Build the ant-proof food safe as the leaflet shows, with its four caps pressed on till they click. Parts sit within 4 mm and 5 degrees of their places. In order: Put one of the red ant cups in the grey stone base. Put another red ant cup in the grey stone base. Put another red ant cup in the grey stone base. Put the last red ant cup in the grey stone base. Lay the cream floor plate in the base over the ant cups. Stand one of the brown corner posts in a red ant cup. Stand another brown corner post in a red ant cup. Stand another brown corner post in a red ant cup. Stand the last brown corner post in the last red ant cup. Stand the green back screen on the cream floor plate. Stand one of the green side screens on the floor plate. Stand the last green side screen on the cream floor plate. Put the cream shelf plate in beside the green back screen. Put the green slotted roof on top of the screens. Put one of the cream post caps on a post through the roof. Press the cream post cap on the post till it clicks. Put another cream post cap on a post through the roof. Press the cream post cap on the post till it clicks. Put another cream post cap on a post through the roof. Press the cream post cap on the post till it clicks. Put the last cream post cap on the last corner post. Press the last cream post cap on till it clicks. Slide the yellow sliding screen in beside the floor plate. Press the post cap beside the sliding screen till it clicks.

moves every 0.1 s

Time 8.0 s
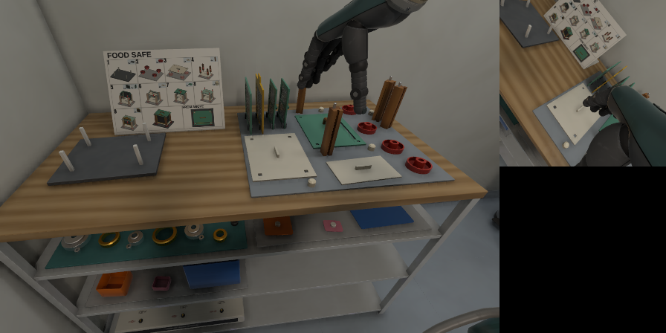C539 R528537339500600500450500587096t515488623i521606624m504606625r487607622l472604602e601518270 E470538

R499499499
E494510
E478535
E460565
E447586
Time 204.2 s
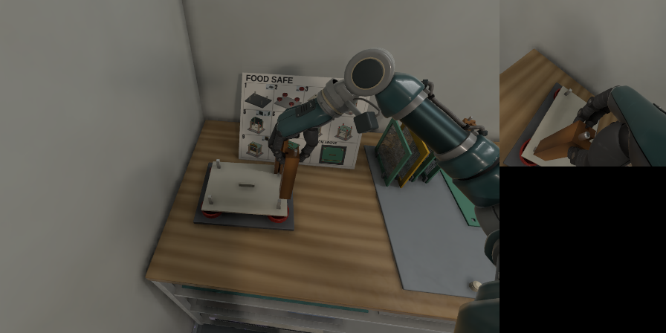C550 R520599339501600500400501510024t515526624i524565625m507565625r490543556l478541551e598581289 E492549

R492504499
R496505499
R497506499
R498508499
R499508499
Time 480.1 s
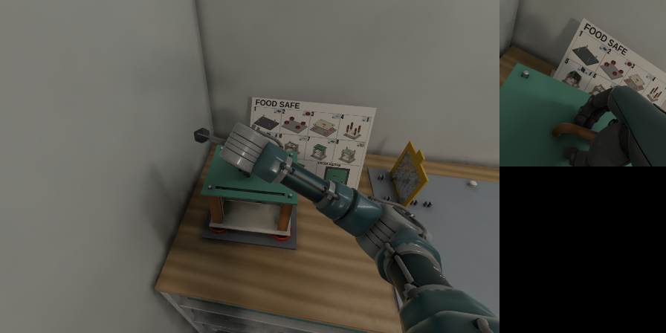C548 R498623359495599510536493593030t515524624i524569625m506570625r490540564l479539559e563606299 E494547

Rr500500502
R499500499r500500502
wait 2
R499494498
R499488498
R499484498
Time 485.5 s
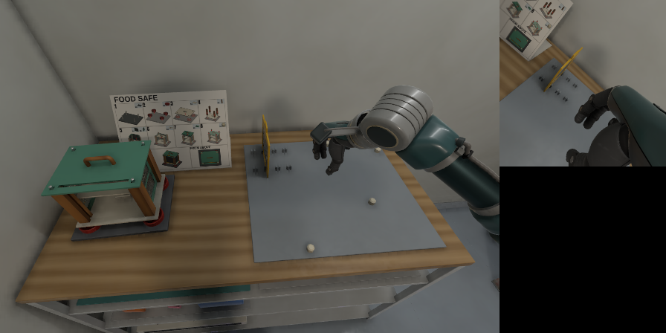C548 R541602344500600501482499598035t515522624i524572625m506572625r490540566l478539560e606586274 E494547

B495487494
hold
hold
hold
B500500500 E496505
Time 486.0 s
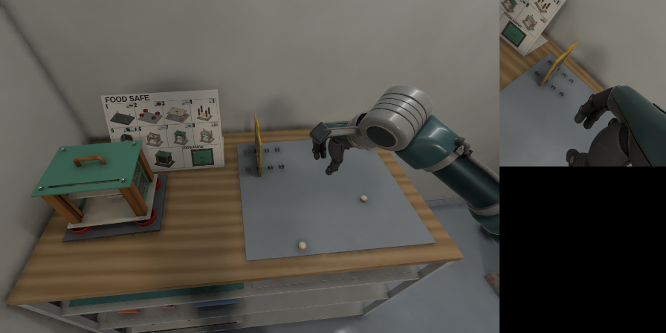C548 R541602344500600500482500598035t515522624i524572625m506572625r490540566l478539560e606586273 E494547

E484522
E471540
E467546
E476534
R498499499
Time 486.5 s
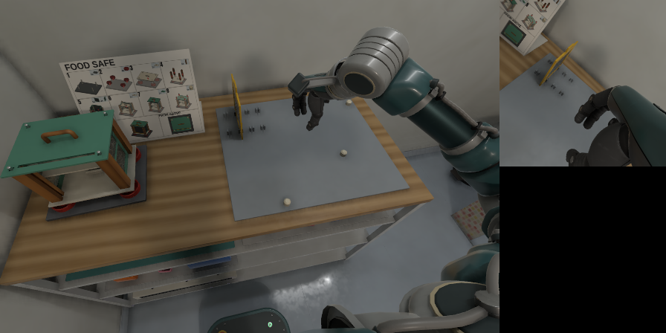C557 R528599350500600500470500596035t515522624i524572625m506572625r490540566l478539560e601582287 E488556

hold
hold
hold
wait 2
R498506497500498500500
R498513494500496500500
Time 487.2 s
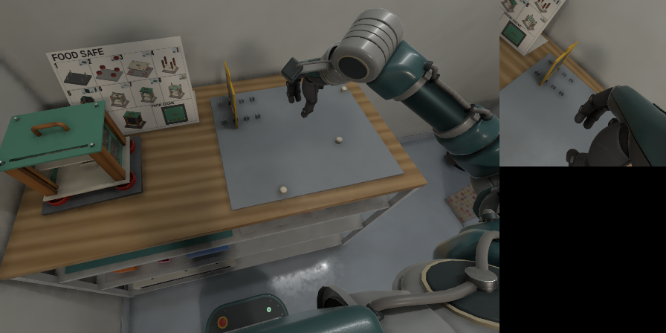C559 R526599351500600501469499595035t515522624i524572625m506572625r490540566l478539560e600582289 E487558

R499523490500494500500
R500531487500492500500
R499539485500489500500
R498543485500488500500
R497544485500488500500
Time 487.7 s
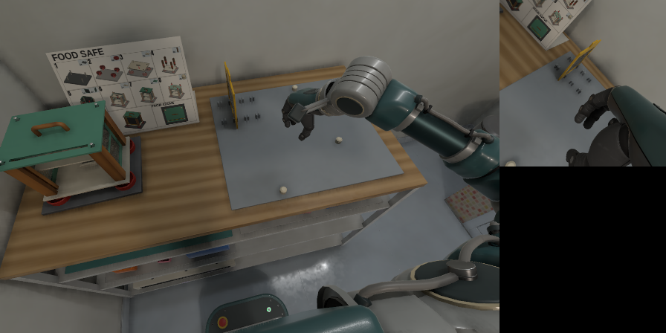C559 R525616345500600500454500589035t515522624i524572625m506572625r490540566l478539560e605583280 E487558

R496544486500488500500
R497543485501488500500
R498543483500488500500
R498542483500488500500
R498541486500489500500
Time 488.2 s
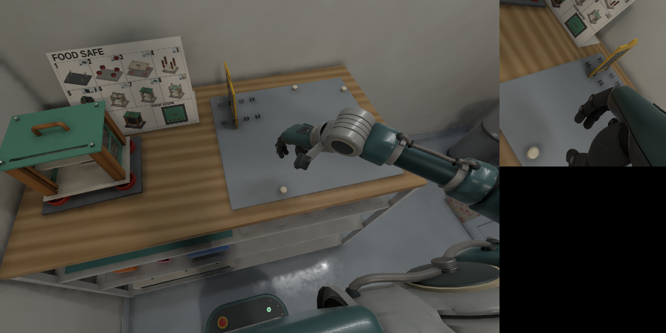C559 R524636339500600500437500578035t515522624i524572625m506572625r490540566l478539560e608585273 E487558

R497536488500490501500
R498531490500491500500
R499524492500494500500
R499520494500496500500
R499517496
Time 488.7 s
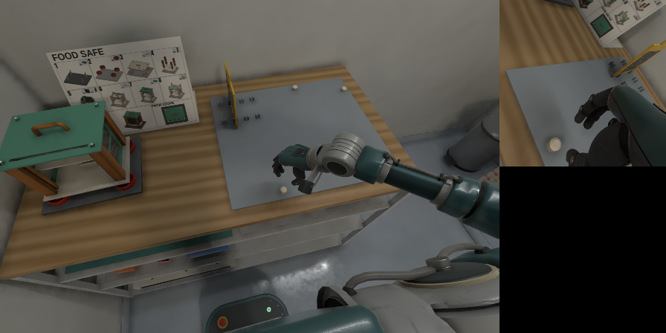C559 R524653334500600500426500567035t515522624i524572625m506572625r490540566l478539560e607588271 E487558

R499516497
R499516498
R499516499
R499516499
R499515499
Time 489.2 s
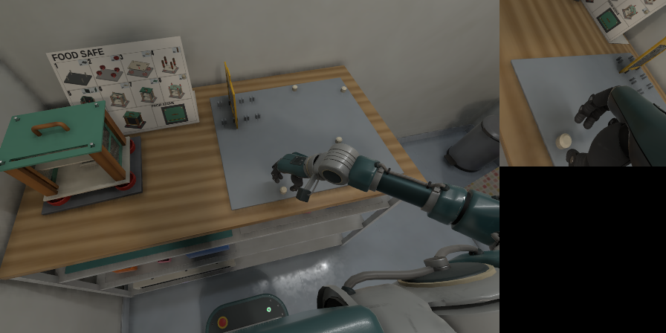C559 R524662334500600500426500567035t515522624i524572625m506572625r490540566l478539560e606592270 E487558

R499513498
R499511498
hold
R499502499
hold
hold
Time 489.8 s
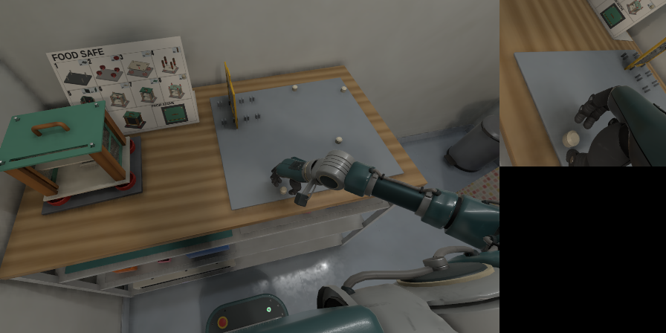C559 R524667333500600500426500567035t515522624i524572625m506572625r490540566l478539560e604595270 E487558

hold
hold
hold
R500499499
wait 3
R498501499
R498504499
R499507499
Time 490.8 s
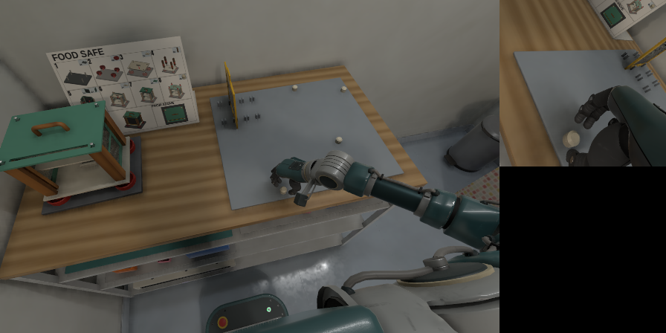C559 R524668334500600500426500567035t515522624i524572625m506572625r490540566l478539560e604595270 E487558

R499508500
R499508500
R499507499
R499505498
hold
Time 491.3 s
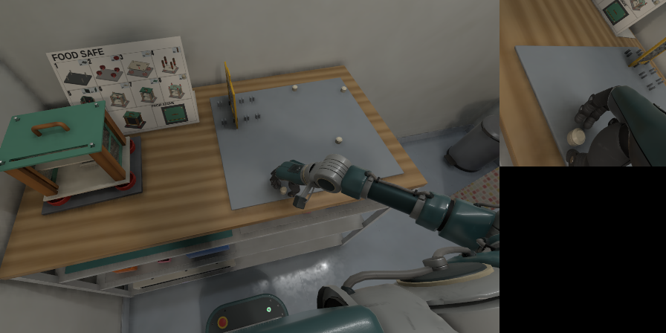C559 R524671334500600500426500567035t515522624i524572625m506572625r490540566l478539560e603597269 E487558

R500500499
R500500499
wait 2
Rt500502500i500497500m500497500
Rt500505500i500495500m500495500
Ri500495500m500495500
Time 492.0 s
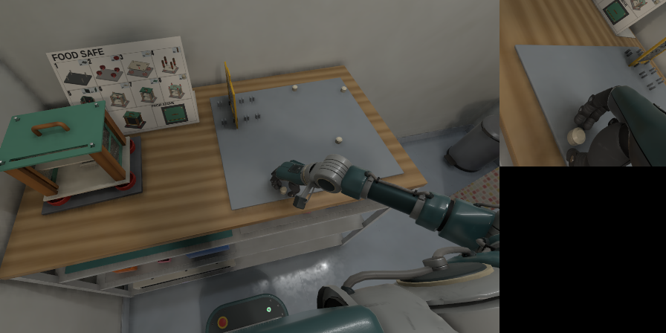C559 R524672334500600500426500567031t515524624i524569625m506570625r490540566l478539560e603597269 E487558

Rt500504500i500495500m500495500
Rt500503500i500495500m500495500
Rt500503500i500495500m500495500
Rt500504500i500494500m500495500
Rt500504500i500494500m500495500
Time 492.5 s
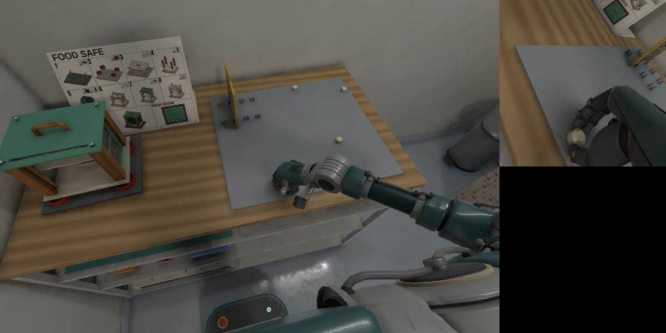C559 R524672334500600500426500567018t515529624i524562626m506562625r490540566l478539560e603597269 E487558

Rt500499500i499499500m500495500
Rt500505499i499496499m500498499
Rt502518495i498491497m500494497r500500498l500501498
Rt503529489i498486494m499490494r500500497l501500497
Rt504530487i497485493m499488493l501501497
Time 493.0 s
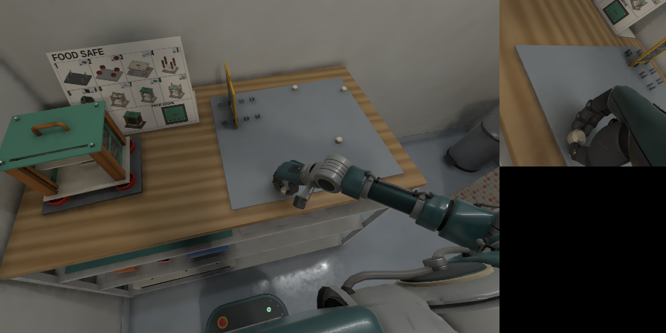C559 R524672334500600500426500567013t515531624i524559626m506559625r490540564l479539558e603597269 E487558

R499499499t504530487i497483493m499486493r500500497l501501497
R499498499t504528489m499485493r500500497
R499495499l500500498
R499493500m499484492r500501497l500500498
R499491500i495487495l500500498
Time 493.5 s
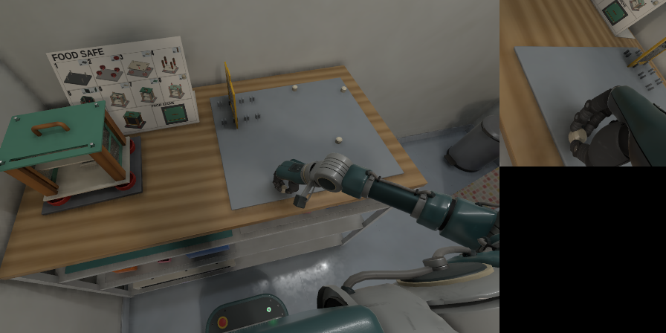C559 R524670334500600500426500567009t515534623i525556624m505560626r490540560l479540555e603597270 E487558

R499490499m501482491r500501497l500501498
R499489498t503518493i497491497m502486493l500501498
R499489498t502516494r500501498
R499489498l500501499
R499492498t500518493r500501499l500501499
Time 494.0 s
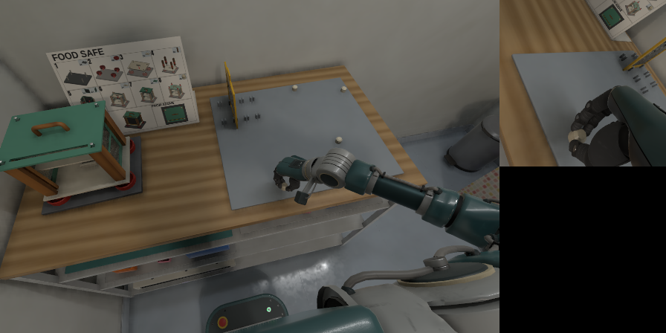C559 R524665334500600500426500567010t516534624i524556625m506560626r490542557l478541552e605594270 E487558

R499495498
R499497498t500520493r500501499
Rt501521492
Rm500485493
Rt501522492i497490496
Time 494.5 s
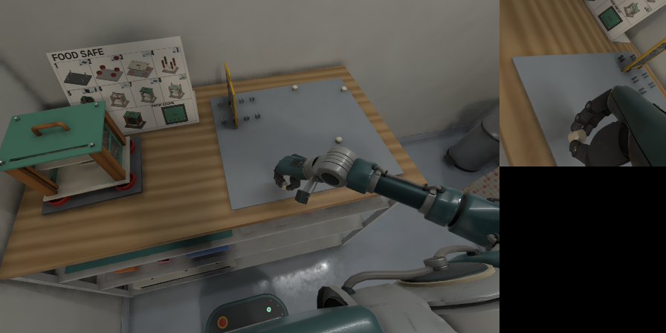C559 R524664334500600500426500567010t516533624i524556625m506560626r490543556l478542551e605593270 E487558

Rt501520492i497491496m500487493
R499499499t500517494i498493497m499488494
R499498499t500514495i498494498m499489495
R499496499t500513496i499495498m500490495
R499495499t500511497m500491496
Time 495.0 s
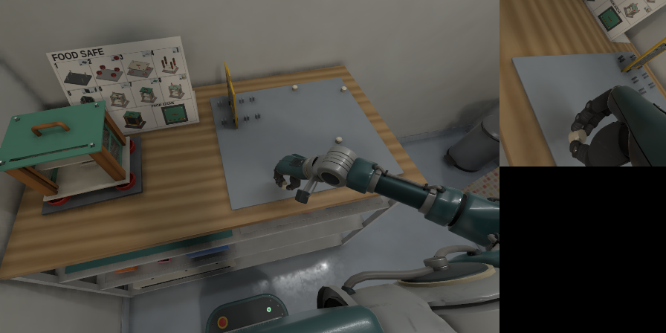C559 R524663334500600500426500567010t515533624i524556625m506561626r490543556l478542551e605593270 E487558

R499495499i499496498
R500496500t500511497i498497499
hold
Rt500510497i499497499
Rm500492496
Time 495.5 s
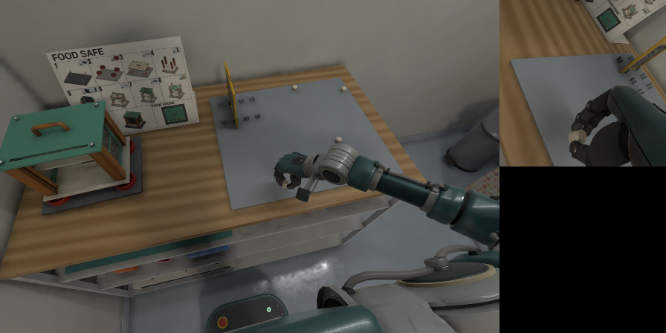C559 R524662334500600500426500567011t515533624i524557625m506561626r490543556l478542551e606592270 E487558

R499499498t499509497
hold
B503506504
B508517511
B514530521
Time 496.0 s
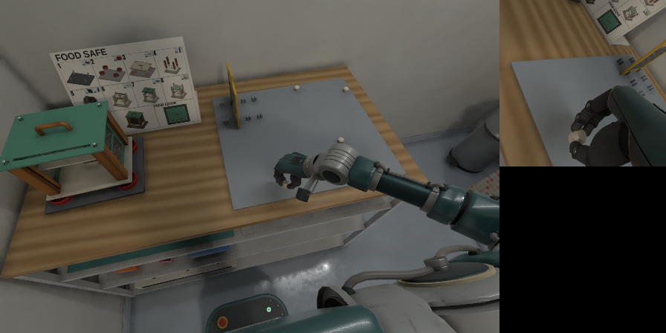C558 R523662334499600500426500567011t515532624i524556625m505560625r490543556l478542551e604592271 E487558

Ri499498500 B519542529
B522552535
B525559538
B526561541
B526560541
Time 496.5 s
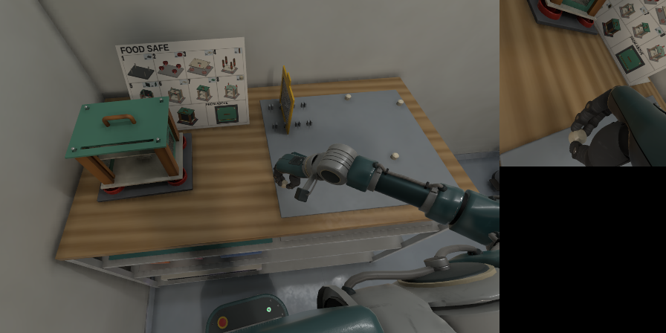C559 R523661334500600500426500567011t515533624i524556625m505560625r490543556l478542551e605593270 E487558

B525557539
B522551535
B519543529
B514532522
B509519513
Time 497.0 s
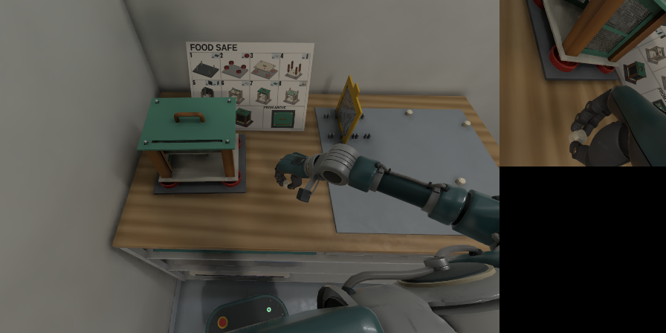C559 R525661333500600500426500567011t515533624i524556625m505560625r490543556l478542551e605592271 E487558

hold
hold
hold
hold
hold
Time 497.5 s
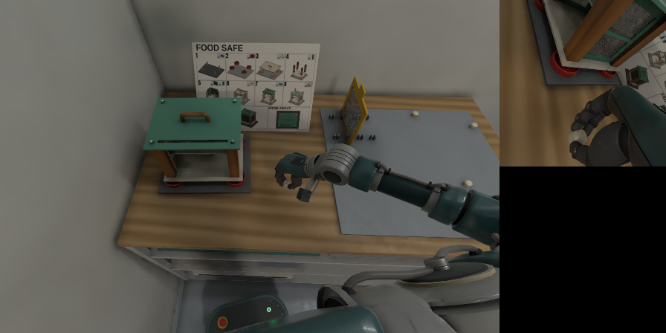C559 R524662334500600500426500567011t515533624i524556625m505560625r490543556l478542551e605592270 E487558

hold
hold
hold
hold
E508491
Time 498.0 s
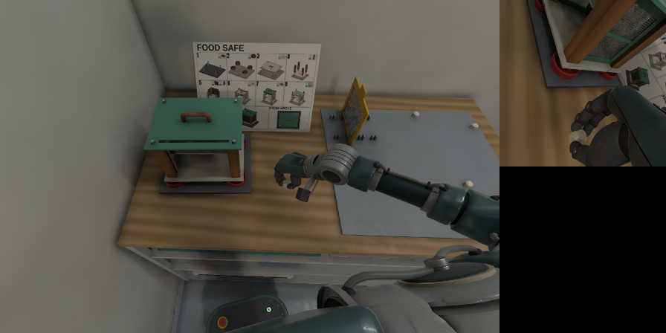C559 R524662334500600500426500567011t515533624i524556625m505560625r490543556l478542551e606592270 E487558

E523474
E536460
E535461
hold
hold
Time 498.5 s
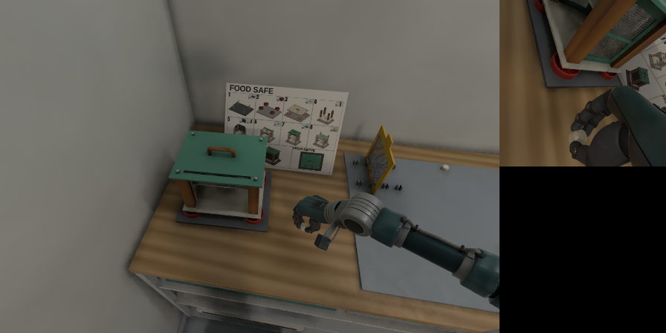C550 R538665327500600500436500577011t515533624i524556625m505560625r490543556l478542551e610595253 E494549

hold
hold
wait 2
R498498499
R497493500500498500500t499508498i499497499
R496486500500496500500
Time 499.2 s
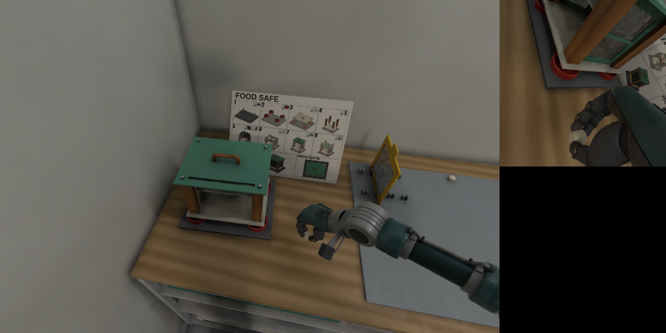C549 R539664327500600500436500577011t515533624i524556625m505560625r490543556l478542551e610595252 E495548

R495477501500494500500
R493470502500492500500
R492465504500490500500
R491462504500489500500
R491461505500489500500
